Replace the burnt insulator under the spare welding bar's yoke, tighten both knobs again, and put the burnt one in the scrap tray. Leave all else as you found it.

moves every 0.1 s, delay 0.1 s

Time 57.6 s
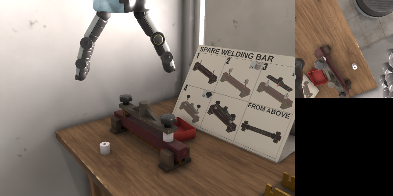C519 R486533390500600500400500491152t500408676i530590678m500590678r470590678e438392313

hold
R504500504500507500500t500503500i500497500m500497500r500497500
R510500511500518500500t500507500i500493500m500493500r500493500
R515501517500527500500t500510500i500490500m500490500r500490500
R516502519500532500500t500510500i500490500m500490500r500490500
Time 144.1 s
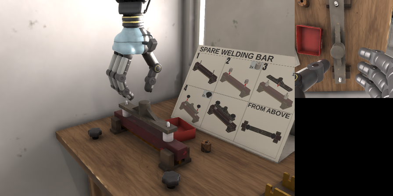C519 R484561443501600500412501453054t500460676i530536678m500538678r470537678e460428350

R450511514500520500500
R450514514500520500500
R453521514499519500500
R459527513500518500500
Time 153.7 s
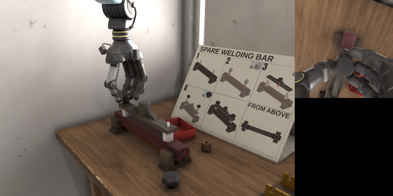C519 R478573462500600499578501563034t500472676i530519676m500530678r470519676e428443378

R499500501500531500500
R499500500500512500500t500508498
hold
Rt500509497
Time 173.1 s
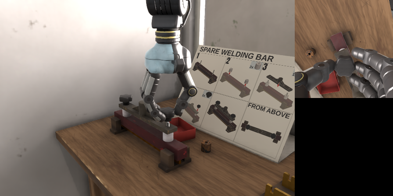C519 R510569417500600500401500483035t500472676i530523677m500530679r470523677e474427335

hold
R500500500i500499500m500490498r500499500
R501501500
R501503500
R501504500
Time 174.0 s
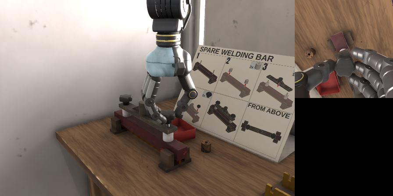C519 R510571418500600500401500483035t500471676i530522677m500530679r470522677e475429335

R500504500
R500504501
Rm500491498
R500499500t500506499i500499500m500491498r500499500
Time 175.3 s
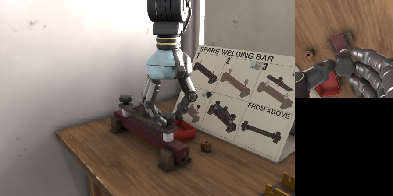C519 R511573418500600500401500485035t500471676i530522677m500529679r470521677e475430336

R498501500500549500500t500511497
R499501500500551500500m500488497
R499501501500552500500t500510497
R499501501500552500500
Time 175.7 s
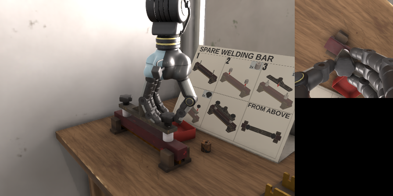C519 R510573418500600500412500548034t500472676i530520676m500529679r470519676e468427342

R499501501500552500500t500509497i500501500m500489497r500501500
R499501501500552500500
R500501501499552500500
R500501501499552500500m500488497
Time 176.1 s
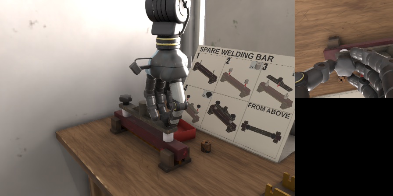C519 R510573418500600500478500598034t500472676i530520676m500529678r470520676e458426350

R500500501500552499500t500512497i500499500m500487497r500499500
R500500501500552499500t500513496i500498500r500498500
R500501501500552500500t500514496
R501501501500552500500t500513496
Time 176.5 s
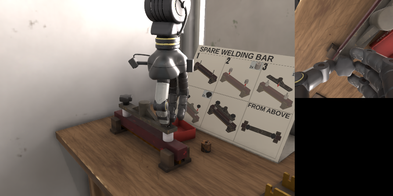C519 R510573418500600500551500586034t500472676i530519676m500529678r470519676e450427356

R501500501500551500500t500512497
R501500501500538500500t500510497i500501500m500489497r500501500
R501500500500519500500t500509497m500490497
Rt500509498i500502501m500490498r500502501
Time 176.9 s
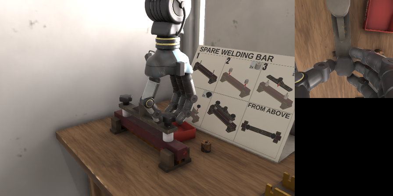C519 R510573418500600500590500543034t500471676i530519676m500529678r470518676e444428360

Rt500508498
Rr500501500
Rt500504499m500495499
R501500501500499500500t500501500i500499499m500500499r500499499
Rt500499500i500500499m500501500r500500499
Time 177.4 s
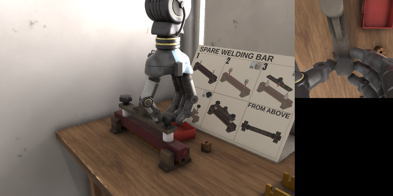C519 R510573418500600500592500538035t500471676i530521677m500529679r470520677e444428361

R500499500m500501500r500501500
Rt500500499i500502500m500501500r500502500
R500499500t500499499i500503500m500502500r500503500
Rt500495500i500507501m500505500r500507501
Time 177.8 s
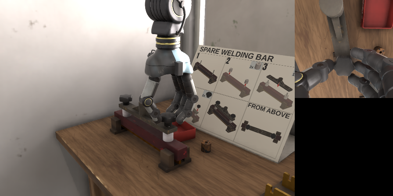C519 R510573418500600500592500539039t500469676i530521676m500531679r470521676e444428360

Rt500491499i500512501m500508499r500513501
R503499503t500491500i500512502m500506500r500513502
R506499509t500496500i500510501m500503500r500510501
R508500517
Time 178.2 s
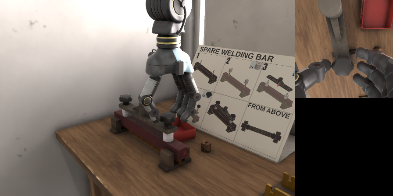C519 R511572419500600500592500539053t500461676i530532678m500537678r470533678e444428361

R507500525500498500500m500499500
R512500525500497500500
R521500519500497499500t500505499r500501500
R527500507500497499500
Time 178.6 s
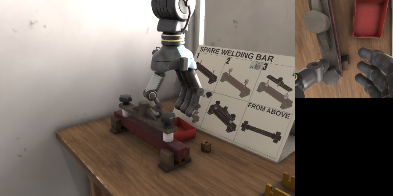C519 R515572428499600500591501541056t500458676i530536678m500537678r470536678e446434364

R529500495500496500500t500506499
R524501481500496500500t500506499
R516502470500496500500
R501502470501496500500t500497501
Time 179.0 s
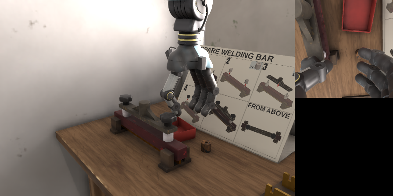C519 R526572424499600499589501545045t500468674i530536678m500537678r470536678e453437363

R489501473501496499500t500494502
R478501482500496500500t500493502
R471500493499496500500t500492502
R469500507499496500500t500491502
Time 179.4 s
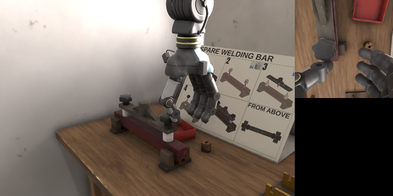C519 R520572415500600500587500550048t500466675i530536678m500537678r470536678e451430358

R471500520500496500500t500492501
R481501530500497500500t500496500
R494502531500497500500
R509502526500497500500t500503500
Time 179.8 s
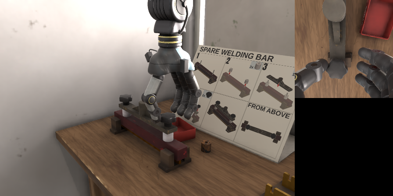C519 R512573425500600499584501555059t500455677i530536678m500537678r470536678e446432363

R518500520501497500500t500505499
R526500509501497500500t500507499
R531500497500497500500t500509499
R529500482500496499500t500509499
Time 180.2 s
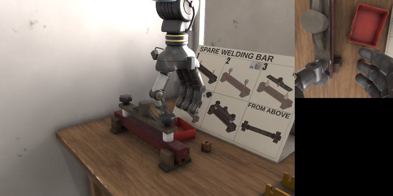C519 R518573432499600500582501557056t500457676i530536678m500537678r470536678e450437365

R522501471500495500500t500503500
R506501470501495500500
R491502475500495500500t500496501
R480501482500496500500t500495501
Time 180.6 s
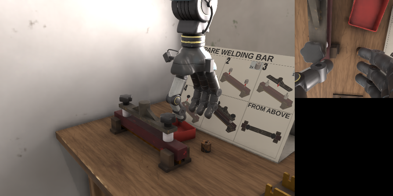C519 R524573420499600500578501562048t500466675i530536678m500537678r470536678e455435359

R475500491500497500500t500495501
R471500503500497500500
R469498516500496500500t500494501
R474499528500497500500
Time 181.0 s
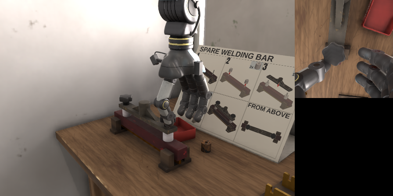C519 R514573419500600500575500567057t500457677i530536678m500537678r470536678e450430358

R487499533500497500500
R503500528500497500500t500505499
R515501522500497500500t500506499
R524501512500497500500t500507499
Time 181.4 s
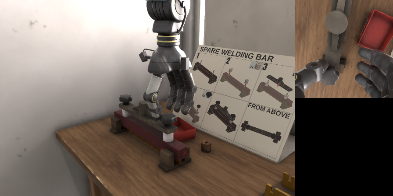C519 R512573430500600500572501570057t500456677i530536678m500537678r470536678e448433362

R531501501500497500500t500508498
R531501487500497499500
R526502475501496500500
R511502472501495500500t500497501
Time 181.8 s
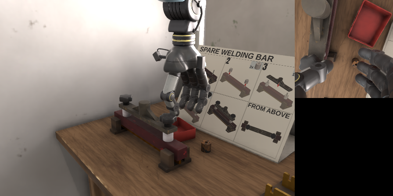C519 R524573428499600499569501572046t500468674i530536678m500537678r470536678e456438362

R497501472501496500500t500495502
R483500479500496500500t500494502
R475498487500496499500t500495501
R472499498500497500500t500495501
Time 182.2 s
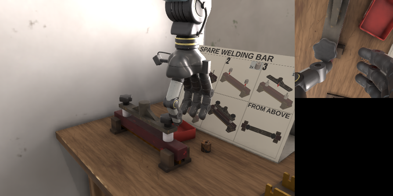C519 R520573418500600500564500576049t500464675i530536678m500537678r470536678e454431357

R471500511500497500500t500495501
R476502523499497500500
R485502530499497500500
R499500530500497500500t500506499
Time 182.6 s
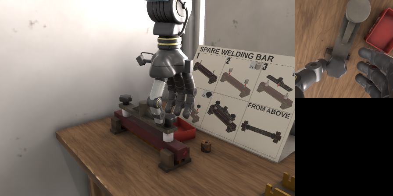C519 R511574424500600499561500579059t500454677i530536678m500537678r470536678e450430359

R512500526501497500500t500508499
R522499517501497500500t500510499
R530499506500497500500t500512498
R532498491500496500500t500510498
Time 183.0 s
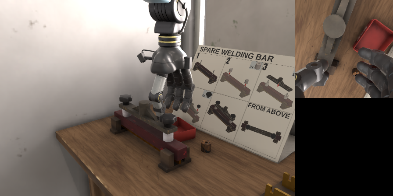C519 R515573434500600500558501581050t500463676i530536678m500537678r470536678e452438363

R526500478500495500500
R514500480501483499500t500498501
R502501489501465499500t500495502
R493501496500452500500t500494502
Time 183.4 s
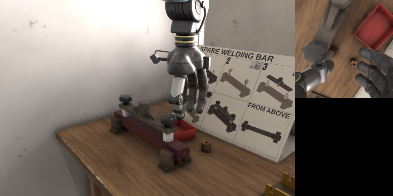C519 R523573427500600500543500590045t500468674i530536678m500537678r470536678e457437360

R487501497500449500500t500494501
R484500496500449500500
R483499494500449500500
R484499491500449500500
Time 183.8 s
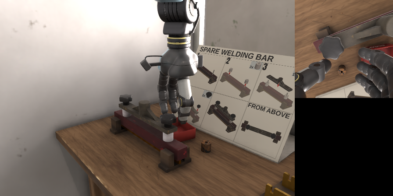C519 R516574425500600500462500592051t500462676i530536678m500537678r470536678e463433352

R485499488500449500500
R488499486500450500500
R489500483499450500500
R493501487500462501500
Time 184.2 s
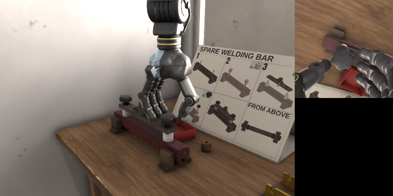C519 R511574420501600500414501550052t500462676i530536678m500537678r470536678e467429345

R497500494500482501500
hold
hold
Rm500499500
